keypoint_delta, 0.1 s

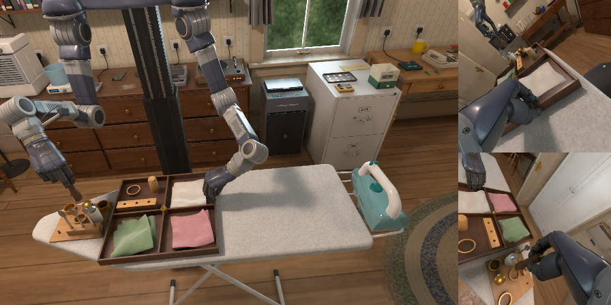R -522 576 590, 0 100 0, 68 0 -73, 8, tips 16 35 124, 23 57 125, 6 60 125, -11 43 55, -22 42 51. L -87 743 672, -14 99 -1, 99 14 8, 1, tips 15 -40 124, 20 -55 126, 4 -55 125, -13 -57 122, -27 -50 109. Base. Camera 1649, -3 64 77, 100 5 0

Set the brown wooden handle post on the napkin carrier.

R523500501504501492496501507t502524490i498489496m499487493r500500500l501500501 L500500500495500500504501500t502478491i500514494m500506497r500502499l500501500 B500500500
